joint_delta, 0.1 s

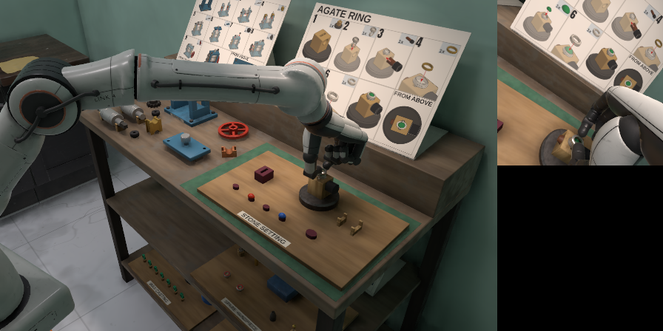R joints 46 35 63 7 60 -56, 638 -486 90, 0 1 -100, 96 -28 -1, 3, tips 25 47 155, 26 82 157, 10 62 96, -14 59 85, -31 57 77. Torso joints 355. Camera -127 -763 641, 70 44 -55, 53 -85 0

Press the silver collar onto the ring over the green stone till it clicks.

R500500504503495500497t500502499i500497499m500500500r500500500l501500500
